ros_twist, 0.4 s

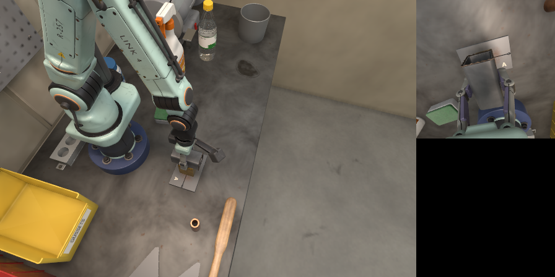R 221 -3 96, -2 0 -100, -1 -100 0, 40. Camera 332 -220 654, -12 45 -88, 96 29 2

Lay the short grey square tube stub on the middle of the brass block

twist: {linear: {x: 0.000, y: -0.001, z: -0.006}, angular: {x: 0.00, y: 0.00, z: 0.00}}
gripper: {position: 0.025}
